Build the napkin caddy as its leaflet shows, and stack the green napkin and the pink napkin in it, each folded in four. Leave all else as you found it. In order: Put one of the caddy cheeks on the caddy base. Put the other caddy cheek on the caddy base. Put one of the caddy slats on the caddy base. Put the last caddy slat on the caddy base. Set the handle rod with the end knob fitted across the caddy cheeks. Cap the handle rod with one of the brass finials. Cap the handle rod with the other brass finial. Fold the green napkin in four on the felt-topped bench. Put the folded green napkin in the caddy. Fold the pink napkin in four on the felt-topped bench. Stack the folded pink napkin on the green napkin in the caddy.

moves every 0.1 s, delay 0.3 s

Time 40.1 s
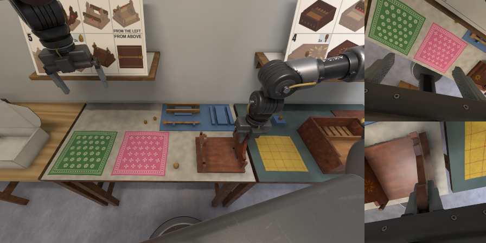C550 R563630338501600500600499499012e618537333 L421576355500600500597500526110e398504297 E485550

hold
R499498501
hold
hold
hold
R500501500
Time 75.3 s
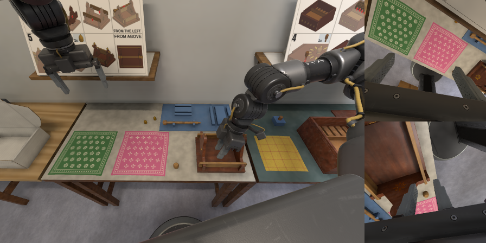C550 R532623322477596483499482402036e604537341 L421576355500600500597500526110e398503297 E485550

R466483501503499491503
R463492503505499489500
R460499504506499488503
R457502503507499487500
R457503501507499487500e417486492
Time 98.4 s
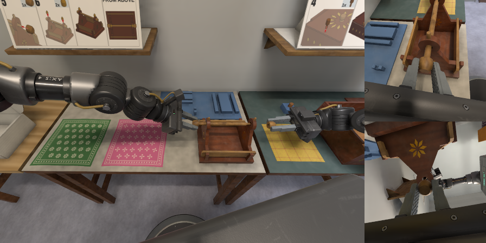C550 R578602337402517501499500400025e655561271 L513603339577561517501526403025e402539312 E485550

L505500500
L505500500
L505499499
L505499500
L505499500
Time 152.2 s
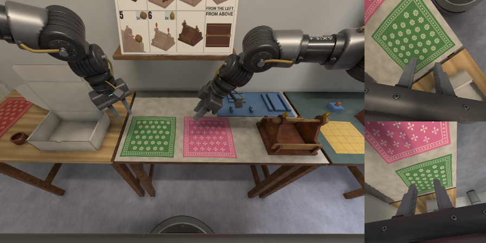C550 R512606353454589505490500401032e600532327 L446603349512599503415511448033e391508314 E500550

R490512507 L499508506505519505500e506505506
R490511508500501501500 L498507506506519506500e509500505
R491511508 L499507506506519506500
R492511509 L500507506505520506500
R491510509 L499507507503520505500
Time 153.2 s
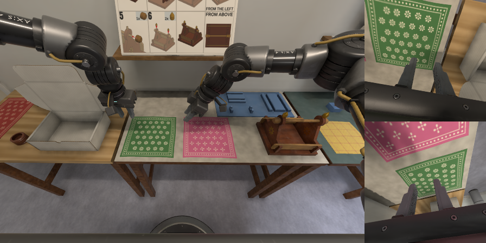C550 R503618362452588505489500401032e590540332 L445611356499599511401497515033e399512320 E500550

R490510509501501500500 L497511508497520505500e509510508
R491510509501501501500 L497510508497520505500e508514509
R491511509 L496510508497520505500
R491511509500501501500 L496511508496520505500
R491511509 L496511508496520505500e511512508
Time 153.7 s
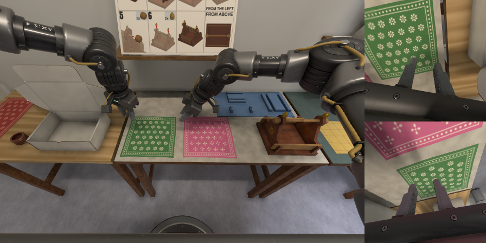C550 R498623366452587506487500401032e584545334 L443616360493600507413491548033e403518324 E500550

R491510509 L497510508497520505500e510513508
R490510509500501500500 L497509508497520505500
R491510508 L496509508497520505500
R491511508 L496510508497520505500
R491511508501501501500 L497510509497520505500
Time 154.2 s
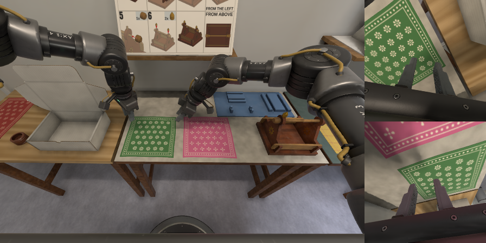C550 R494628370451587506487500401032e579548334 L441621364487599504433488573033e407522327 E500550

R491511508 L497510508497520505500e512511506
R493511508 L496510508496520505500e510513506
R494511508 L495510508496520505500
R494510508 L495510510497520505500
R496510507 L496510510497520505500
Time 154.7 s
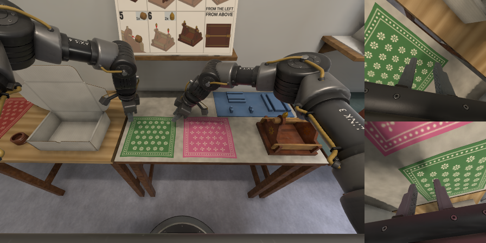C550 R489634375451587508485500401032e572553335 L439626368479598504466489594033e415526331 E500550

R497509507 L497510509497520506500e511509504
R498509507 L497509509497520505500e508512504
R498509508 L497509509497520505500e507510503
R496509507 L497508509497520505500e509508503
R496509507 L498509508497518505500e509509503
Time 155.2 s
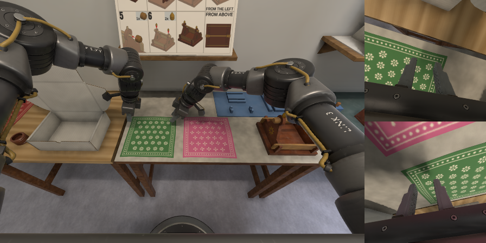C550 R487639378451587508485500401032e568557336 L437631373473596506498493600033e420530333 E500550

R497509506 L499510508498515504500e506512503
R498509506 L499511509498511503500e505514503
R498508505 L499514511499506501500
R499507505 L499516512500503501500
R499505502 L500518513e508521503
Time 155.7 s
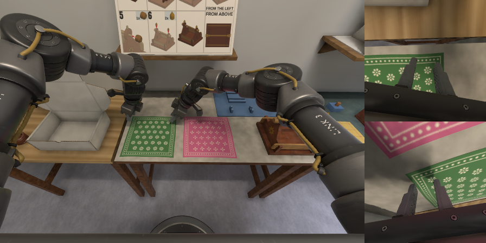C550 R486643382450587508485500401032e563560335 L436636377468594511528499596033e424535334 E500550

R500502501 L501518513e508524503
L500517511e506522502
L500513509
hold
L501501502
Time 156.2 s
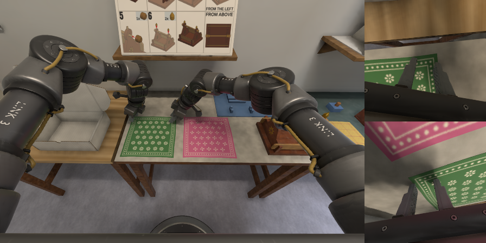C550 R485646383451587508485500401032e560562335 L436645384467594511532500595033e428547336 E500550

hold
L500500500
hold
L499501500
R500502499 L500502500
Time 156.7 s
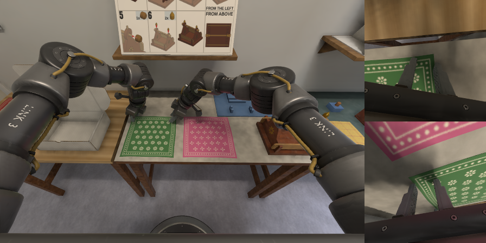C550 R485646383451587508485500401032e560562335 L436646385467594511532500595033e429548336 E500550

R500503500 L500503499
R500504500 L501504499
R500504501 L500504500
hold
R500504500
hold
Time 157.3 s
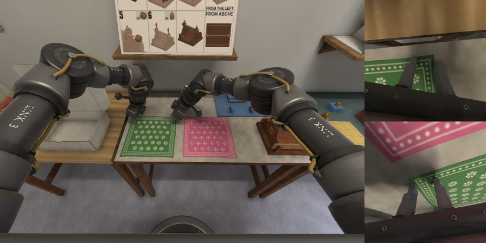C550 R485647384450587508485500401032e560563335 L436647385467594512532500595033e429549336 E500550

hold
R499504500499500500495 L500504500499500499495
hold
hold
hold
R500504500500500499496 L500504499500500500496
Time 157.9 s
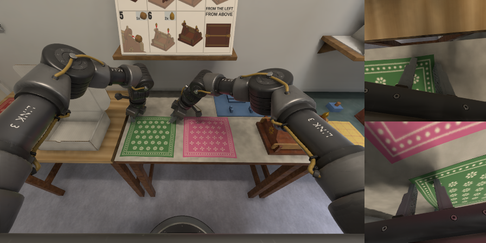C550 R485647384450586508485500401028e559563335 L436647386468594511532500595028e429549336 E500550

hold
hold
hold
R500504500500500500496 L500504500499500500496
hold
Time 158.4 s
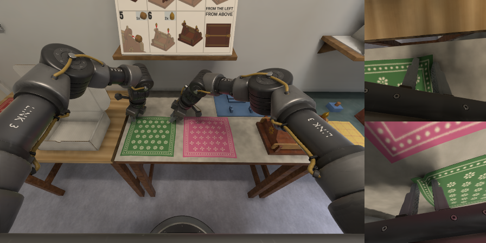C550 R485647384450586508485500401024e559563335 L436647385468594512532499595024e429549336 E500550

hold
hold
R500504500499500500496 L500504500499500500496
hold
hold
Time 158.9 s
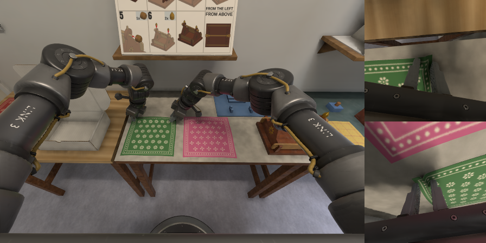C550 R485647384450586508485501401021e560563335 L436647385467594511532500595021e429549336 E500550

R500504500500500499500
R500504500500500499496 L500504499500501500496
hold
hold
hold
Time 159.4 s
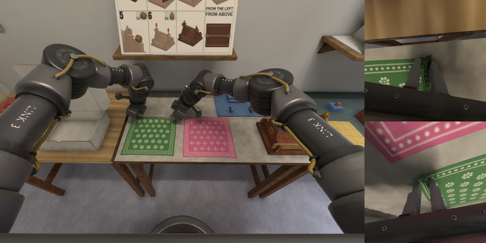C550 R485647384450586508485500401014e559563335 L436647386467594511532500595014e430549336 E500550

R500504500500500500496 L499504500499500499496
hold
hold
R500504500499500499500
R500504500499500499497 L499504500499500500497
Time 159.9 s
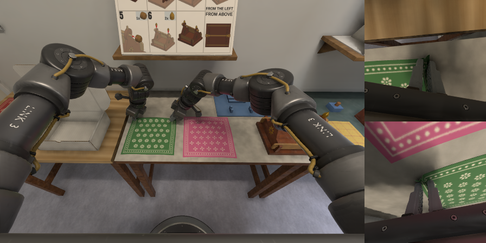C550 R485647384450586508485501401011e560563335 L436647386468594512533499594010e429549336 E500550

hold
L499504499500500500504
hold
R500504500500500500497 L499504499499500500497
L499504500499500500497
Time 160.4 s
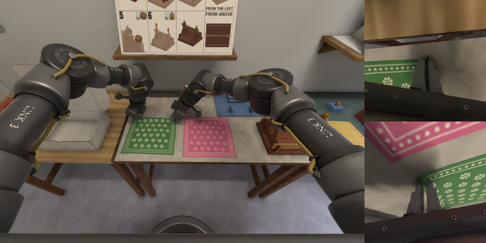C550 R485647384450586508485500401007e559563335 L436647386468594512533499594005e429549336 E500550

R501504500499500499505 L500504500499500500497
R501504500499500499500
L499504500500500500505
hold
R501504500500500500497 L499504500499500500497
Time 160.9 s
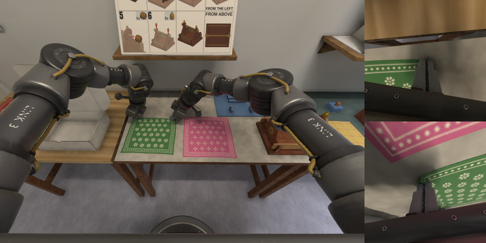C550 R485647384450586508485500401002e559563335 L436647385468594511533500595002e429549336 E500550

L500504500
hold
L500504500500500501500
hold
hold
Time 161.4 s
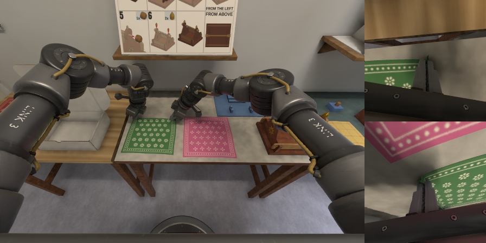C550 R485647384450586508485500401002e560563335 L436647385468594511533500595002e429549336 E500550

hold
R501500498 L499500498
R501496496 L500496496
R500492494 L499492494
R499489492 L499489491
R500488490500500499500 L499487489
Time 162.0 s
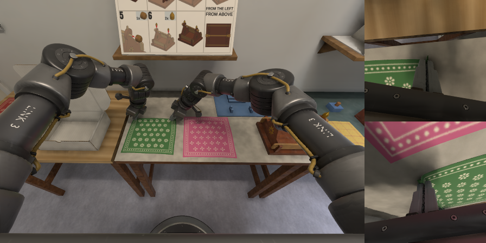C550 R485647383450586508485500401002e560563335 L437647385467594511533500594002e430549336 E500550

R500488490 L500487489501499499500
R500487489502499499500e510487501 L499487489502498499500
R500487487503499499500e512485500 L498487487502498498500
R501486485504499499500 L499486485504498498500
R500486484505499499500 L499486484505497497500
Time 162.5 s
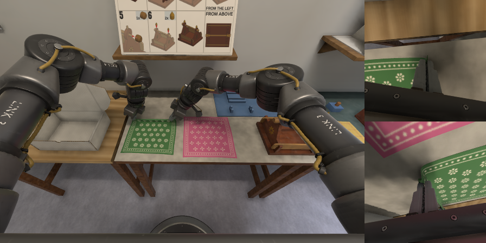C550 R485642379451587508485500401002e564559335 L437642381468594512532499595002e425543335 E500550

R500487483506498498500 L499488484506497497500
R499487484507498498500 L499489485506496496500
R500490483508498498500 L499491484507496496500
R500493481509498498500 L499492483508495496500
R501494480510498497500 L499494482509495496500
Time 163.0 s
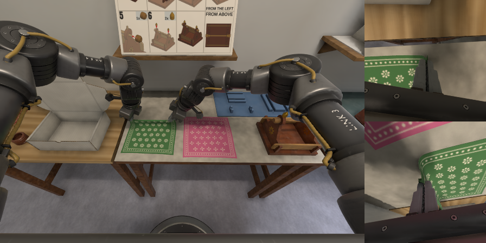C550 R485636372452587514487509401002e570553336 L436636374471594517528491596002e415536333 E500550

R500495480510498497500 L499496483509495495500
R500497481510498497500 L499499483509495495500
R500500482509498497500 L499501483509495495500
R500503482509498497500e494497500 L499503483509495496500
R500505482509498498500e493499501 L499504484509495496500
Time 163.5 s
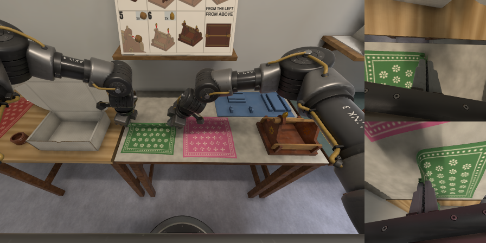C550 R485631363454585526491525404002e573549335 L436632365477593529519475595002e405533330 E500550

R500506482509498498500 L499506484508496496500
R500507483508498498500 L499507484507496496500
R500510483507499498500 L499511484506496497500
R500511484506499498500 L499511485506497497500
R501512485505499498500 L499512486505498498500
